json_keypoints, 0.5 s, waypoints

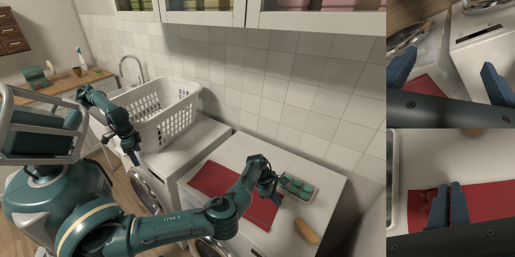R 609 -472 883, 12 -50 -86, -97 -22 -1, 4. L 311 47 1045, 8 -6 -100, 58 81 0, 86. Camera 70 -585 1614, 55 59 -58, 69 -72 -7
{"right": {"points": [594.8, -411.8, 985.5, 621.1, -469.4, 882.9, 597.7, -474.7, 882.7]}, "left": {"points": [301.8, 53.7, 1164.0, 342.1, 90.1, 1044.7, 280.8, 3.9, 1044.5]}}

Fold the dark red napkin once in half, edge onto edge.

{"right": {"points": [592.8, -412.5, 973.7, 620.7, -469.6, 871.0, 594.4, -475.6, 870.7]}, "left": {"points": [301.8, 53.8, 1163.9, 342.1, 90.3, 1044.6, 280.8, 4.1, 1044.4]}}
